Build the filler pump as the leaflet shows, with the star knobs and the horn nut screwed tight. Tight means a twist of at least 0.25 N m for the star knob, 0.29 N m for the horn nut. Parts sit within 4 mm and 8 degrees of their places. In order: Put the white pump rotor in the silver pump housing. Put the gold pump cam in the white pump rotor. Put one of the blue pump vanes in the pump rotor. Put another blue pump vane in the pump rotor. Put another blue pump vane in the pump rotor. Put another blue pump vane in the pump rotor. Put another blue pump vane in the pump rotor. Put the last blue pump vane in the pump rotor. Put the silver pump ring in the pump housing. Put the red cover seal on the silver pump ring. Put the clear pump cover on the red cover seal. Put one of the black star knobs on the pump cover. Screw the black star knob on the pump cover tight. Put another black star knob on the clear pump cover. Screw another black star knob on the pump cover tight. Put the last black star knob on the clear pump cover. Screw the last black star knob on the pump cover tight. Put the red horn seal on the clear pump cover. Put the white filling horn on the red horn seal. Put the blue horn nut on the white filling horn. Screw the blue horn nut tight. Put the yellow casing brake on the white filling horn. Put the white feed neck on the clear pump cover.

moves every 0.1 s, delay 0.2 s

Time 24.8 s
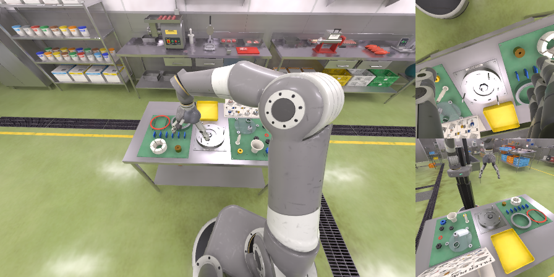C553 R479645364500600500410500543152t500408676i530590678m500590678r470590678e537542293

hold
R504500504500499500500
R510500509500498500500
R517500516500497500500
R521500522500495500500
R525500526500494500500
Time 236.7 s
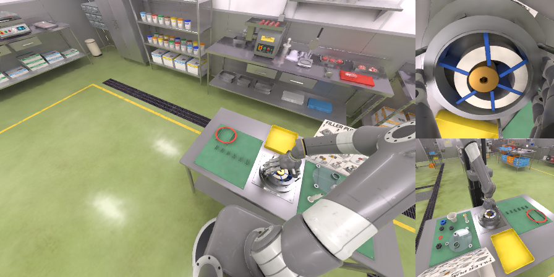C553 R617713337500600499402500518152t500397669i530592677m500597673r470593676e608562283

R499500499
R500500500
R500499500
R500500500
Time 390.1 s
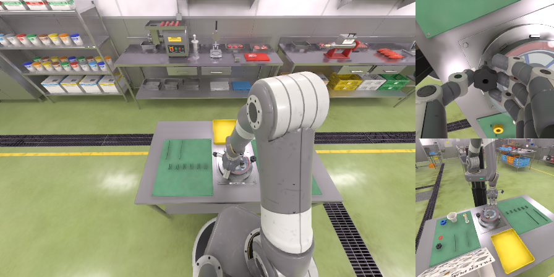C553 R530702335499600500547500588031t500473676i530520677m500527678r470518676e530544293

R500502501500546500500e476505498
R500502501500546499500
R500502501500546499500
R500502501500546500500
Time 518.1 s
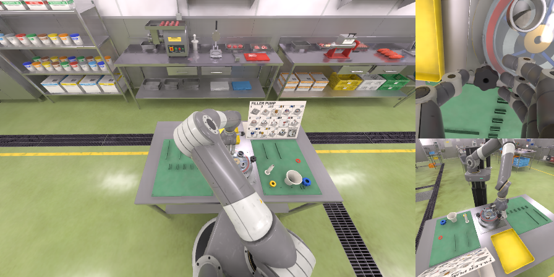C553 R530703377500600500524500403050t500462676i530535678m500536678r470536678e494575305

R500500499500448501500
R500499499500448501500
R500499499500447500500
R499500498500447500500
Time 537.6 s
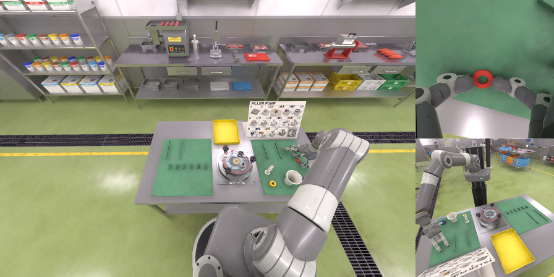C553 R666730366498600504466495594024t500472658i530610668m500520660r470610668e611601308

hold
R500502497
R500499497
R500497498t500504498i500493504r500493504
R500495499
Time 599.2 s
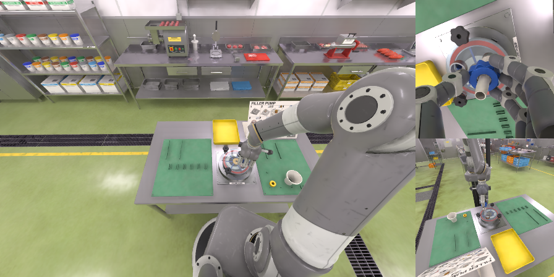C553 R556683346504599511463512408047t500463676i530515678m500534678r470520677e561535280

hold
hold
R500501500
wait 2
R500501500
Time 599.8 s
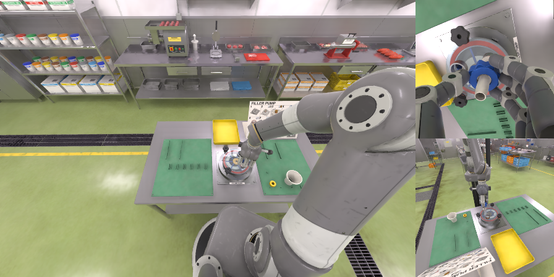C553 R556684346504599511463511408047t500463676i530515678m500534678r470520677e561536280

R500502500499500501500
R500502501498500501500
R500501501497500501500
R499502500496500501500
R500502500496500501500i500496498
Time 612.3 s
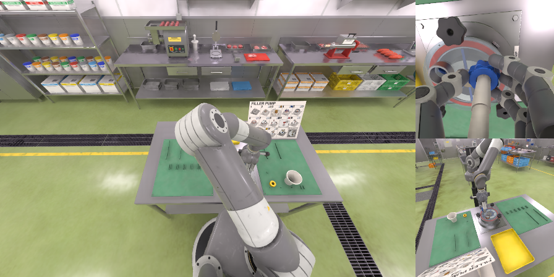C553 R556699346498600505476505403047t500463675i530514678m500533678r470519678e494567299

hold
R501502500500501500500
hold
Rt500508498i500497499m500495499r500495498
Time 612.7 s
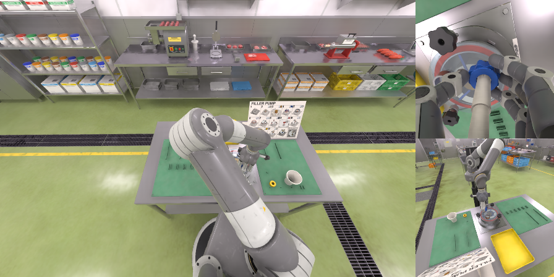C553 R556699346499600506463505407047t500463675i530514678m500533678r470519677e492569299

Rt500503500i500499500m500498500r500498500
Rt500499500i500501500m500501500r500501500
Rt500498500i500502500m500502500r500502500
Rt500497500i500504500m500503500r500503500
Rt500496500i500505500m500504500r500504500
R500501500t500489500i500514500m500509500r500520500
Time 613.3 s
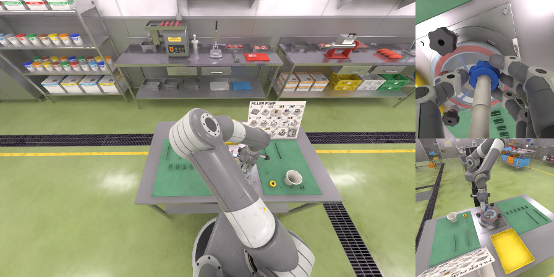C553 R556699346499600506463505407051t500461676i530516677m500536678r470522677e492569299

Rt500492500i500525500m500506500r500524500
Rt500497500i500520500m500502500r500515500
Rt500502500i500512500r500504500
hold
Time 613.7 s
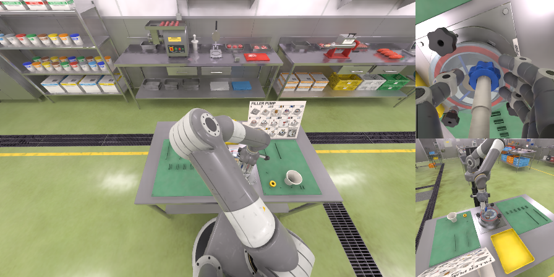C553 R556699346499600506463505407066t500453676i530538678m500542678r470542678e492569299

hold
hold
R499499500499489499500
R499498500498476499500
R499497501498464498500
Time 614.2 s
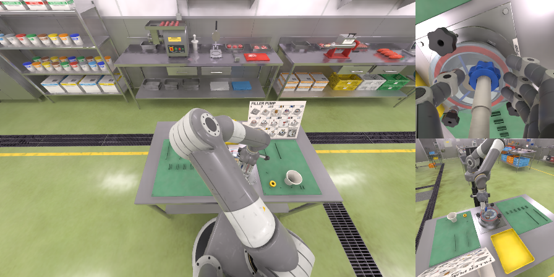C553 R556699346499600505465505407063t500455676i530541678m500542678r470541678e493568299

R500498501498454498500
R499498501498450499500
R500499501498449499500e520485500
R500499501499449499500
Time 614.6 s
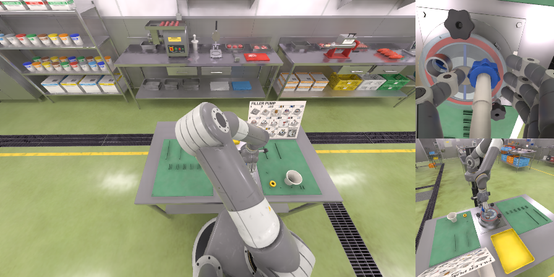C553 R555698346500600502524502403063t500455676i530541678m500542678r470541678e501561299

R500499500500450500500
R500500500500450500500
R501500500500449500500
R500500501500449500500
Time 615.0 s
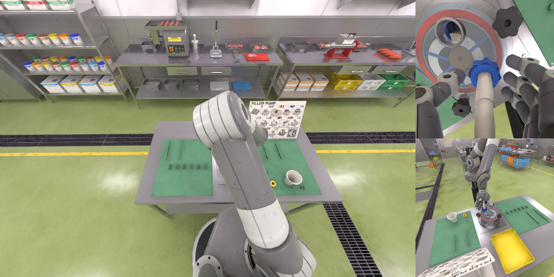C553 R555698346500600500580500440063t500455676i530541678m500542678r470541678e508556298

R500500500500450500500
R500500500500450500500
R500500500500450500500e521492499
R500500500499449500500
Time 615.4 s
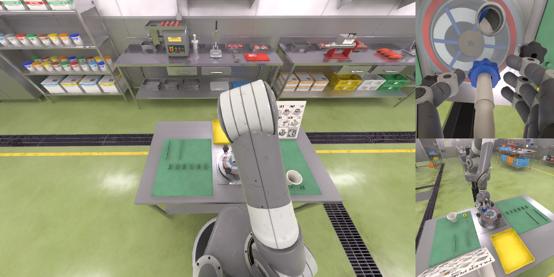C553 R555698345500600500597500524063t500455676i530541678m500542678r470541678e523549297

R500500500499449500500
R500500501500450501500
R500500500500450501500
R500500499500450500500
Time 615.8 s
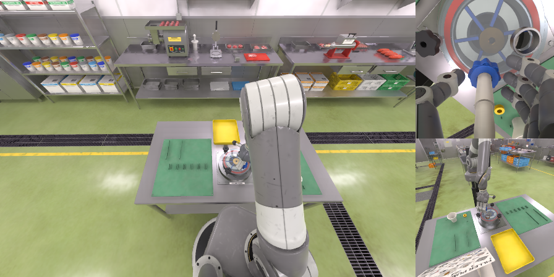C553 R555698345500600500551500586063t500455676i530541678m500542678r470541678e532546297

R500500500500449500500
R500499500500450500500e517498499
R500499500500450500500
R500500500500449500500
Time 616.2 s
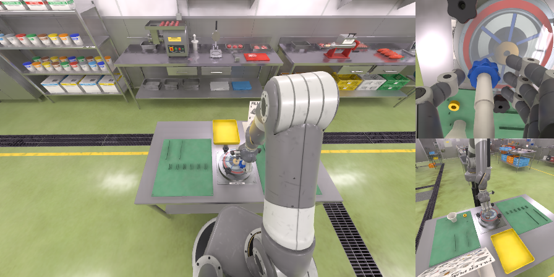C553 R556698345500600500476500597063t500455676i530541678m500542678r470541678e541544296

R500501500499449500500
R500501499499450500500
R500500499500450500500
R500499499500450501500
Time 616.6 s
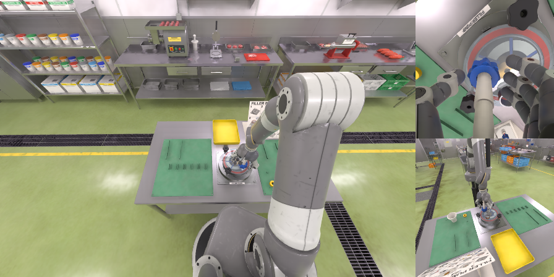C553 R556698345500600499414501551063t500455676i530541678m500542678r470541678e549544296

R500500499500450501500e516500499
R500501500500449500500
R500501499500449500500
R500501499500450500500
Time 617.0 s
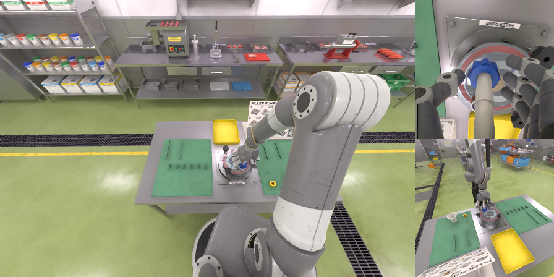C553 R556698346500600500401500486063t500455676i530541678m500542678r470541678e555544295

R501502499500451500500
R501503500500460500500
R500502500500472500500
R499501500500486500500
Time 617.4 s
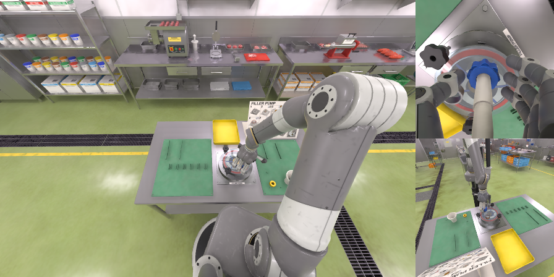C553 R556699346501600500446500416063t500455676i530541678m500542678r470541678e564545295

R500500500500496500500
R500500500
hold
Rt500504500i500496500m500496500r500496500
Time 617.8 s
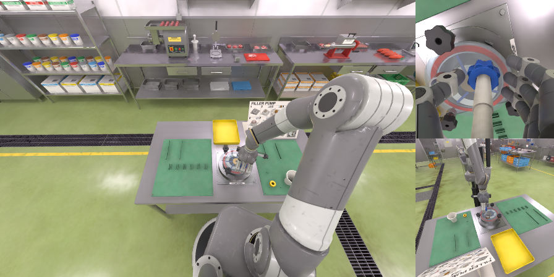C553 R556700346501600500463500407063t500455676i530541678m500542678r470541678e566546295

Rt500505500m500495500
Rt500505500i500495500m500495500r500496500
Rt500505500i500496500m500495500r500496500
Rt500505500i500496500m500495500r500496500
Rt500501500i500496500m500495500r500496500
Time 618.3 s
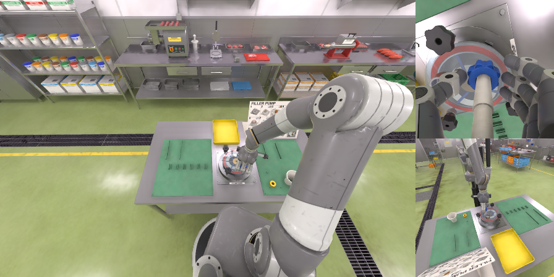C553 R556700346501600500463500407054t500460676i530537678m500537678r470538678e565546295

Rt500499500i500496500m500495500r500496500
Ri500496500m500500499r500496500
Ri500496500r500496500
Ri500496501r500496501
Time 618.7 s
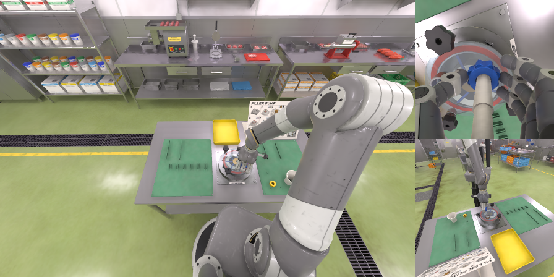C553 R556700346501600500463500407049t500460676i530532678m500533678r470532678e565546295

Ri500496500r500496500
Ri500495500m500501500r500495500
Ri500495500r500495500
Ri500495500r500495500
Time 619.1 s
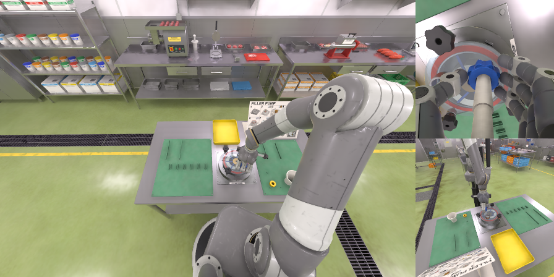C553 R556700346501600500463500407051t500460676i530527678m500534678r470527678e565546295

Ri500495500r500495500
Ri500495500r500495500
Ri500495500r500495500
Ri500495500r500495500
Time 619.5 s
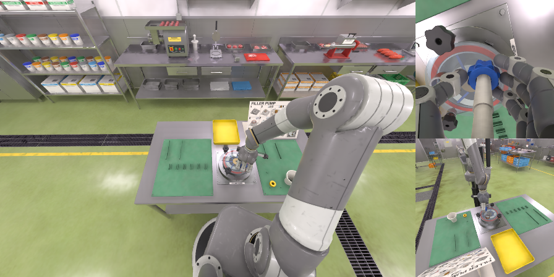C553 R556700346501600500463500407051t500460676i530521678m500535678r470521678e565546295

Ri500495500r500495500
R500500500500501500500i500499500r500495500
R500500501500509500500t500504499i500498499m500499500r500499499
R500500501500519500500t500509498i500497498m500497499r500498498
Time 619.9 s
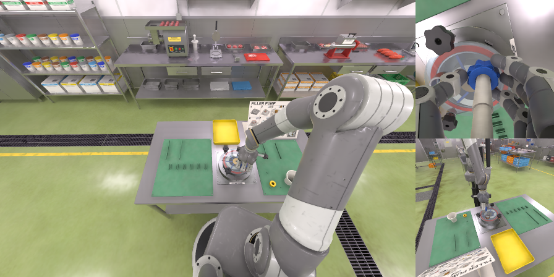C553 R555700346501600500462500407051t500460676i530517679m500535678r470517679e565546295

R500500501500530500500i500496498m500496500r500497498
R500499500500540500500t500508499r500495499e484498500
R500499500501545500500t500508499i500495499r500494499
R500499500501545500500t500510498i500495498m500496499r500494498
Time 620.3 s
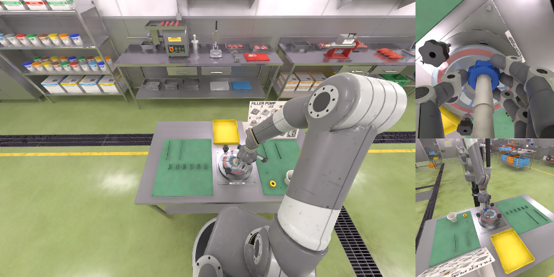C553 R556700346500600500426500432048t500462675i530517678m500534678r470518678e561545296

R500499500500545500500i500494498r500494497
R501500500500545500500t500512497i500493498m500494499r500492497
R501499500500545500500
R500499500500545500500e481500502
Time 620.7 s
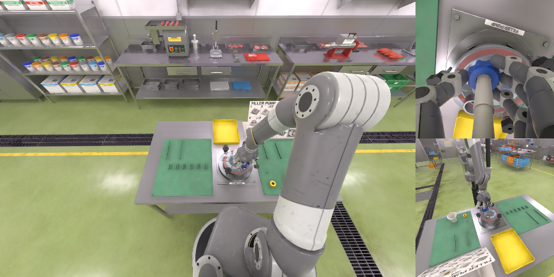C553 R556700345500600500400500496047t500463675i530517678m500533678r470517678e554544296

R500500500500545500500
R500500500500545499500
R501499500500545500500
R501499499500545500500
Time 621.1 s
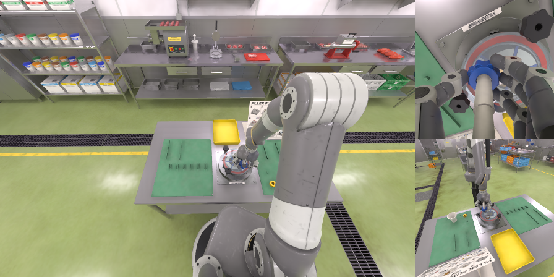C553 R556700345500600500421500561047t500463675i530516678m500533678r470517678e547545297

R500499499500545500500
R500499500500545500500
R500499500499545500500
R500499500499545500500e477504501
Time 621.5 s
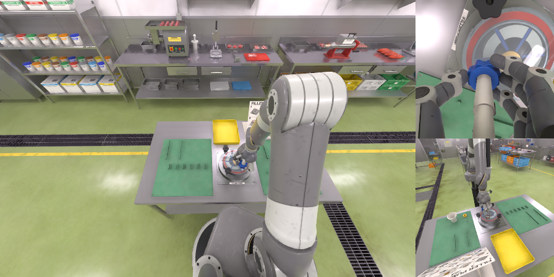C553 R555700345499600500479500598047t500463675i530516678m500533678r470517678e540545298

R500499500500545499500
R500499499500545499500
R500499499500545500500
R500499499500545500500
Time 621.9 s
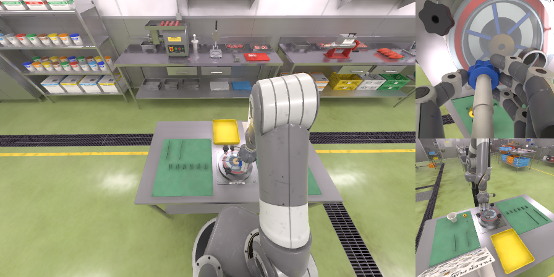C553 R555700345500600500546500589047t500463675i530516678m500533678r470517678e531547298

R500500499500545500500
R500500499500545500500
R500499499499545500500
R499499499499545500500e474510501
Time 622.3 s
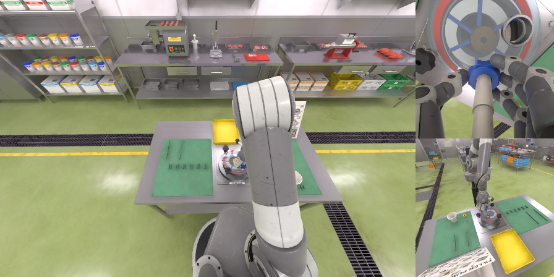C553 R555700345500600500593500538047t500463675i530516678m500533678r470517678e523550299

R499500499500545500500
R500500499500545500500
R500500499500545500500
R499500499500545500500
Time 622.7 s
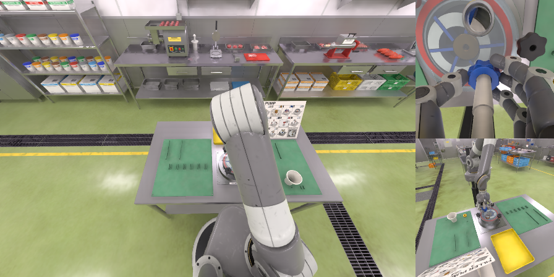C553 R555700346500600500598500478047t500463675i530516678m500533678r470517678e515553299

R499500499500545500500
R499500499500545500500e474518500
R499500500500545500500
R499499500500545500500
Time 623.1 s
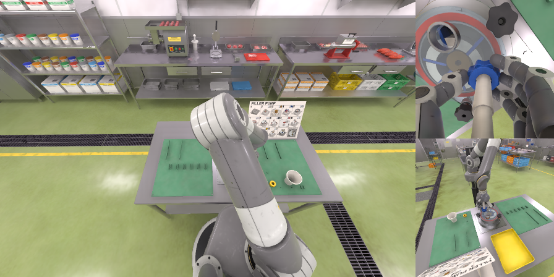C553 R555700346500600500553500415047t500463675i530516678m500533678r470517678e502561300

R499500500500545500500
R499500500500544500500
R499500500500536500500
R500500500500526500500
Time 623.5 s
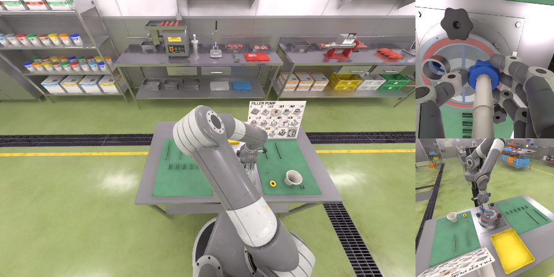C553 R555700346500600500487500401047t500463675i530516678m500533678r470517678e492570300

R500500500500514500500
R500500500500505500500
hold
hold
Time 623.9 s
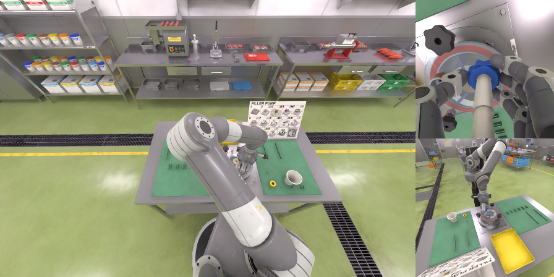C553 R556700346500600500463500407047t500463675i530516678m500533678r470517678e489573300

Rt500506499i500497499m500497499r500496499
Rt500501500i500499500m500499500r500499500
Rt500499500i500501500m500501500r500501500
Rt500497500i500503500m500503500r500503500
R500500500t500496500i500504500m500504500r500504500
Rt500493500i500511500m500507500r500511500
Rt500491500i500522499m500509500r500520500
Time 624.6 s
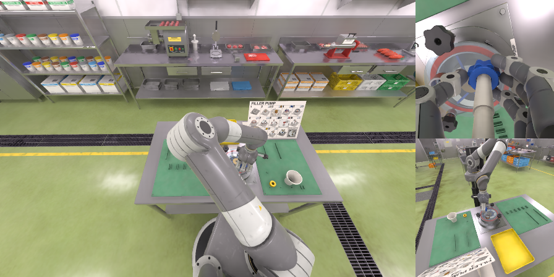C553 R556700346500600500463500407053t500460676i530519678m500536678r470520678e489573300

Rt500495500i500520500m500505500r500519500
Rt500499500m500501500
Rt500503500i500505500
hold
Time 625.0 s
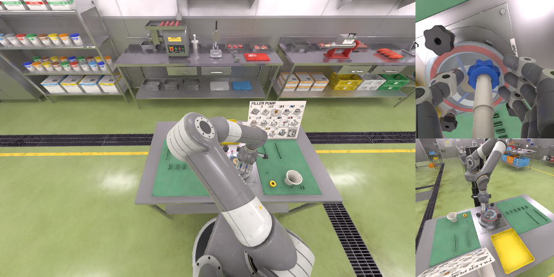C553 R555700346500600500463500407066t500453676i530540678m500543678r470540679e489573300

hold
hold
R500499500500489500500
R501498500500476500500
R501497500500464500500
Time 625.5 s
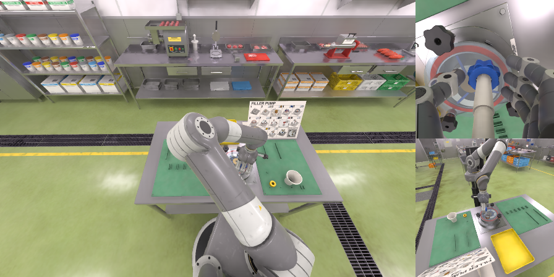C553 R555700346500600500469500405063t500456676i530541678m500542678r470541678e490572300

R501497500500454500500
R501497500500450500500
R500498499500449500500e524480499
R501499500500449500500
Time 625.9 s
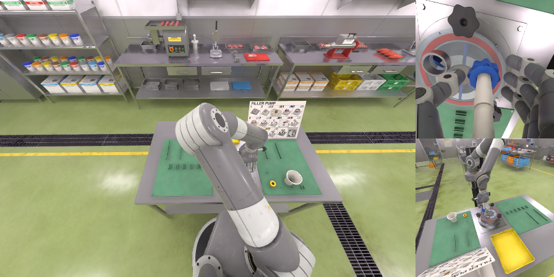C553 R555699346500600500533500406063t500456676i530541678m500542678r470541678e499563299

R501499500500449500500
R500499501500450501500
R500499500500450501500
R500499500500449500500
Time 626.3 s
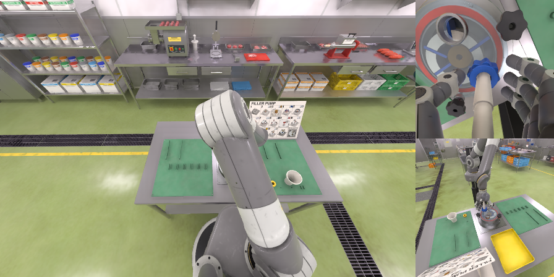C553 R555699346500600500586500449063t500456676i530541678m500542678r470541678e508557299

R500500500500449500500e521490499
R500500501500450500500
R500500501500450500500
R500499500500449500500
